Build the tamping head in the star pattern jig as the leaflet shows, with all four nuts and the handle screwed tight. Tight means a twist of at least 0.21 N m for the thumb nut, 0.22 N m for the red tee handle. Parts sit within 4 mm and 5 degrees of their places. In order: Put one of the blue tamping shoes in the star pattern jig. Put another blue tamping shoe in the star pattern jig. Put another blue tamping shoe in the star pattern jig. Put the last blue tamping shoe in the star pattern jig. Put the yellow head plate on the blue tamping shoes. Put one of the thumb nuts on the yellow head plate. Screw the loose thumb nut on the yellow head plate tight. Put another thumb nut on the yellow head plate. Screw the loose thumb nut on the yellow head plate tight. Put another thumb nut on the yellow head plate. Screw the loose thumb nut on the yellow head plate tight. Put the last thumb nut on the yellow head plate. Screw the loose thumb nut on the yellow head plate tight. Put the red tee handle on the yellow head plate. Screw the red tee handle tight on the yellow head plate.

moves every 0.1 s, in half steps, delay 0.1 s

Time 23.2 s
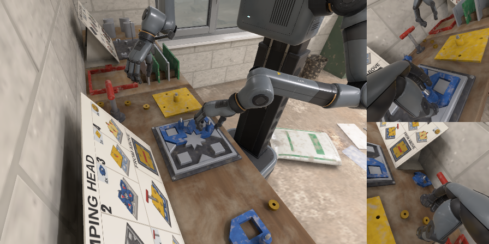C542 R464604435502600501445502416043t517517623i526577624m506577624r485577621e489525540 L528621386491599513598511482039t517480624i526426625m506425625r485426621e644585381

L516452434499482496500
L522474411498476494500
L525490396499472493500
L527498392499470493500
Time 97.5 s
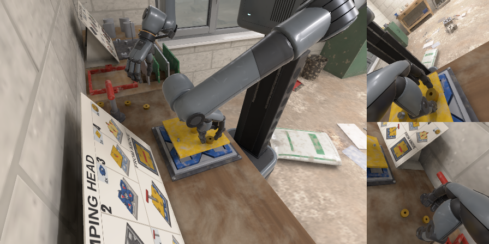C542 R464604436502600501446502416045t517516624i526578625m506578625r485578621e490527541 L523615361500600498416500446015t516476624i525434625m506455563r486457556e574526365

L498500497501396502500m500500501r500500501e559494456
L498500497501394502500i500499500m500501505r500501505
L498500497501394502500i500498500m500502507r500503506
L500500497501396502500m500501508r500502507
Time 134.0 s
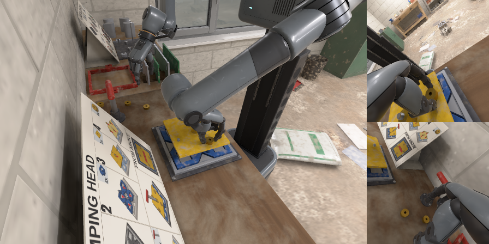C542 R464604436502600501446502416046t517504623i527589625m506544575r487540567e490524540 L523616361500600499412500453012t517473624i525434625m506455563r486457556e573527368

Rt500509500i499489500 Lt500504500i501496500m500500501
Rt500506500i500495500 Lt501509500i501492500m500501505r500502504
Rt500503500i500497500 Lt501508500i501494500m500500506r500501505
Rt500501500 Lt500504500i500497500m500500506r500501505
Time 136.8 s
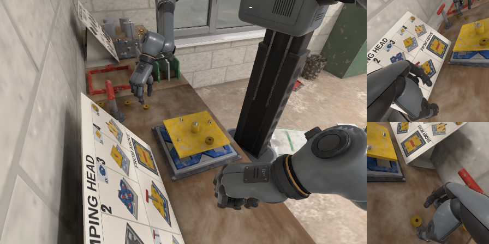C542 R464622425502600501453501412026t517517623i526576625m506544575r487540567e488541529 L530599301501600502596500473024t517481624i526426625m506456575r487459566e611525348

hold
hold
L501500502500500500500
R501500502
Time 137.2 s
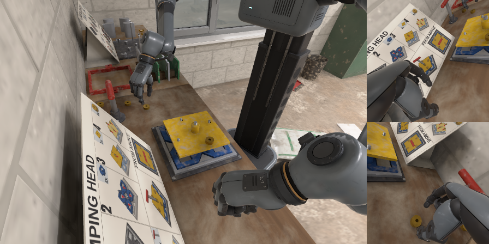C542 R464622425502600501453501412026t517517623i526576625m506544575r487540567e488541529 L530602300501600501597499477024t517481624i526426625m506456575r487459566e611527348

R500520500 L500500500
R499542498
R500550500
R500544500
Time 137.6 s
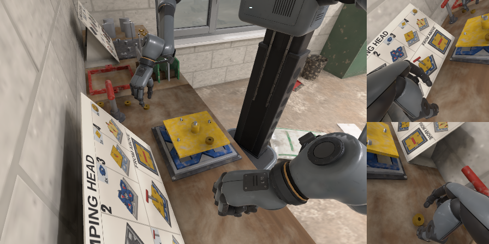C542 R464625425502600501453501412026t517517623i526576625m506544575r487540567e489544528 L530602300501600501597500477024t517481624i526426625m506456575r487459566e611527348

R501526502
hold
R500500500
hold
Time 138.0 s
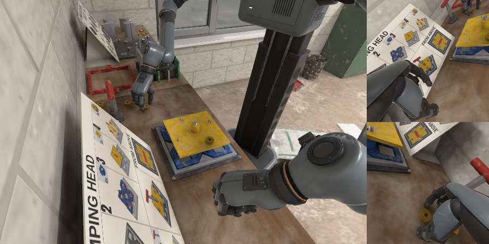C542 R464633425502600501453501412026t517517623i526576625m506544575r487540567e490547527 L530602300501600501597499477024t517481624i526426625m506456575r487459566e611527348

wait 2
Rt500504500i500496500
Rt500505500i500495500
hold
Rt500504500i500496500
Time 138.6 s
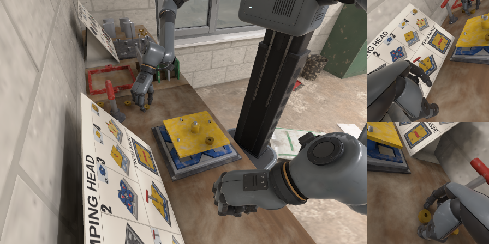C542 R464633425502600501453501412021t517520624i526572625m506544575r487540567e490548527 L530602300501600501597499477024t517481624i526426625m506456575r487459566e611527348

Rt500504500i500496500
Ri500496500
Rt500504500i500496500
Rt500504500i500496500
Rt500504500i500495500
Rt500501500i500501500
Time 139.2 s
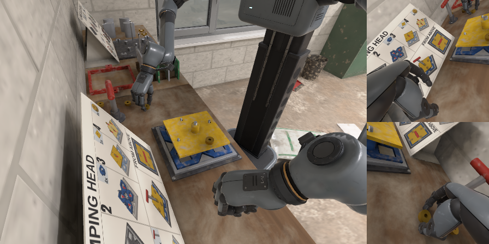C542 R464633425502600501453501412012t517526624i525566625m506544575r487540567e490548527 L530602300501600501597499477024t517481624i526426625m506456575r487459566e611527348

Rt501504499i500495499m500500499r500501499
Rt501510497i499489496m500500497r500500497
Rt502515496i499484495
Rm500500497r500500497
Rt502515496m500500497r500500497
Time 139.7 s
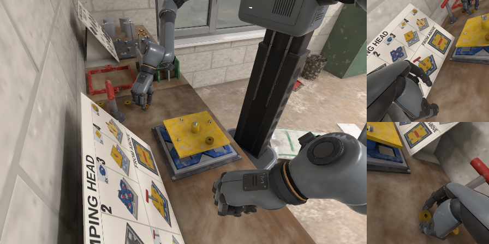C542 R464633425502600501453501412010t516528623i525564624m506544573r487540565e490548527 L530602300501600501597499477024t517481624i526426625m506456575r487459566e611527348

Rm500500497r500500497
R500490500m500500497r500500497
R503470498500496500500m500500497r500500497
R512454493500480500500
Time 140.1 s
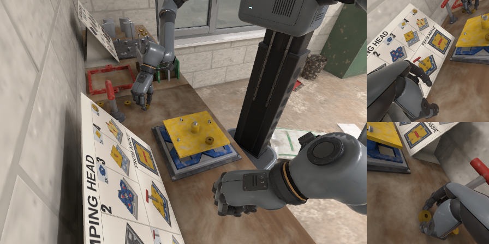C542 R464633425502600501453501412009t516528623i525564625m506544570r487540562e490547527 L530602300501600501597499477024t517481624i526426625m506456575r487459566e611527348

R531454481501446502500m500500497r500501497
R543464474500422500500e458408459
R541470475500424500500t504515496m500500497e461410447
R534474478502434499500m500501498r500501499e471428447
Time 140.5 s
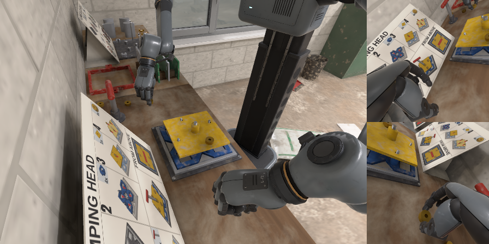C542 R470623422501600501487501401009t515528623i525564625m506544566r487541558e484534524 L530602300501600501597499477024t517481624i526426625m506456575r487459566e611527349

R535478480502436499500e482460451
R541476478502430499500e492502461
R547476476502424499500e496526460
R552478472500416497500e497532444
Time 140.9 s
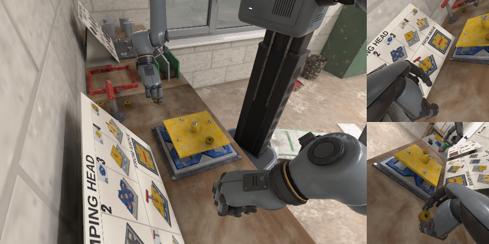C542 R477618418499600502538502407010t516528623i525564625m506545564r487542557e480525514 L530602300501600501597499477024t517481624i526426625m506456575r487459566e611527348

R554480465500408497500e500530423
R559484461502402499500e504526405
R563488463502400499500e508522394
R563490463502402499500e517518390
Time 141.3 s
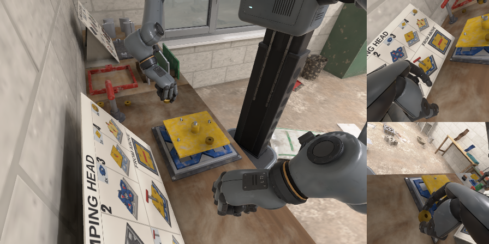C542 R486614412499600501583502444010t516528623i525564625m506545564r487542557e480532499 L530602300501600501597499477024t517481624i526426625m506456575r487459566e611527348

R563488463500402500500e527510386
R563488463500402500500e539504385
R561492464501402502500e546502387
R563492463501402502500e553492389
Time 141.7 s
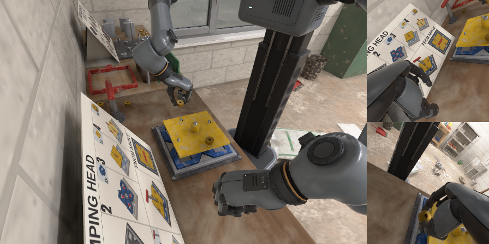C542 R501612402499600500597501524010t516528623i525564625m506545564r487542557e486534475 L530602300501600501597499477024t517481624i526426625m506456575r487459566e611527349

R563490463501402502500e562488398
R561490464501402502500e566488409
R562492466501402502500e568492421
R558492467501408502500e563492435
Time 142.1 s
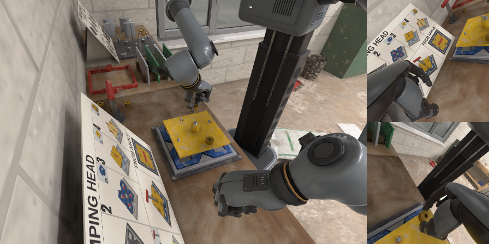C542 R514610393499600499555502584010t516528623i525564625m506545564r487542557e499532454 L530602300501600501597500477024t517481624i526426625m506456575r487459566e611527349

R550492470500420500500e556490451
R538500477500440500500
R523514487498464501500
R511518494498482501500
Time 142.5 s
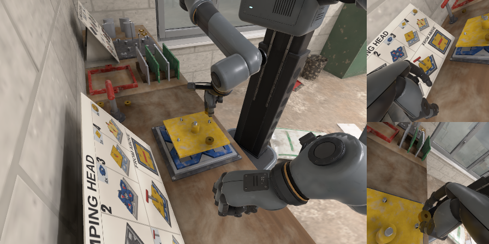C542 R526609386500600499498501600010t516528623i525564625m506545564r487542557e511531442 L530602300501600501597500477024t517481624i526426625m506456575r487459566e611526349

hold
hold
hold
hold
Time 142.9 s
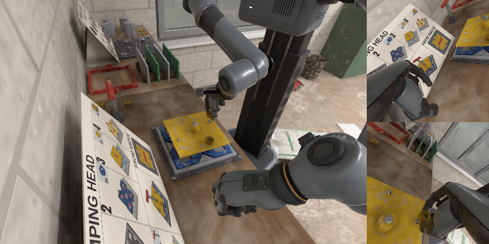C542 R527611385499600498490502599010t516528623i525564625m506545564r487542557e513532441 L530602300501600501597499477024t517481624i526426625m506456575r487459566e611527349

R501502502
R498506501
R498508501
R500508500
R500508500
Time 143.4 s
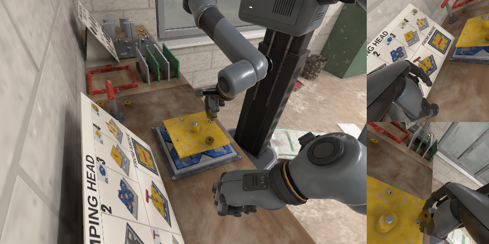C542 R527612386499600498490502599010t516528623i525564625m506545564r487542557e513532442 L530602300501600501597499477024t517481624i526426625m506456575r487459566e611527349

R500508500
R500508500
R500508500
R500508500
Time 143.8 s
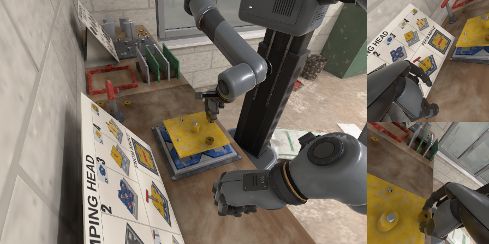C542 R527614385499600498490502599010t516528623i525564625m506545564r487542557e514534441 L530602300501600501597499477024t517481624i526426625m506456575r487459566e611527349

R500506500
R500500500
hold
Rt505514496i499485495r500501499
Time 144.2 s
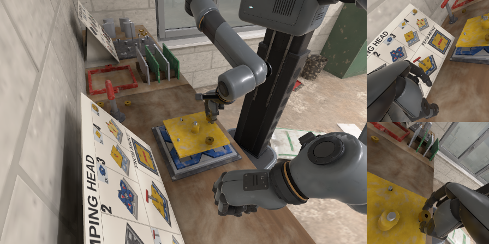C542 R527615385499600498490502599010t516528623i525564625m506545564r487542557e514534441 L530602300501600501597499477024t517481624i526426625m506456575r487459566e611527349

hold
hold
hold
Rt502515496
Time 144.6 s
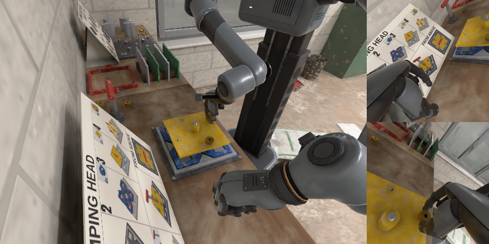C542 R527615385499600498490502599010t518528623i525564625m506545564r486543556e514534441 L530602300501600501597499477024t517481624i526426625m506456575r487459566e611527349

Rt502517495i499483494e500492497
Re502480493
Re504474489
R501498502500508500500
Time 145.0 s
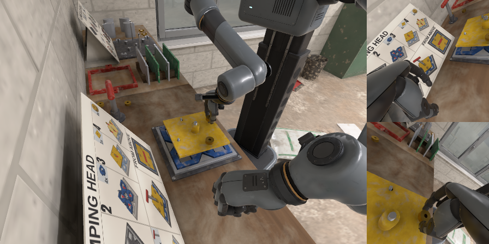C542 R527615385499600498490502599010t517528623i525564625m506545564r486543556e515532440 L530602300501600501597499477024t517481624i526426625m506456575r487459566e611527349

R501500502500518500500
R498500501502536499500
R500500500500556500500e495504504
R500500500500574500500
